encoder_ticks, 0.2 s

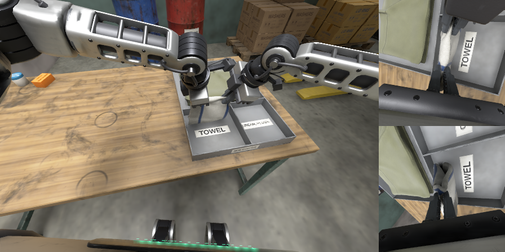R joints 82 44 -86 104 -102 63 138, 502 -102 136, 31 35 -88, -91 -16 -38, 8. L joints 100 17 -105 100 -107 66 7, 482 -15 143, 40 -14 -90, -91 -16 -38, 8. Torso joints 397. Base. Head 3 52. Camera 116 4 463, 62 3 -78, 5 -100 0
2985,2546,1069,3233,888,2764,3622,8,3191,2236,848,3190,836,2795,2129,8,397,0,0,2048,2081,2634

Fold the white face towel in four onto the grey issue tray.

2983,2539,1075,3217,889,2759,3631,5,3196,2237,849,3172,846,2796,2091,4,397,0,0,2048,2079,2634
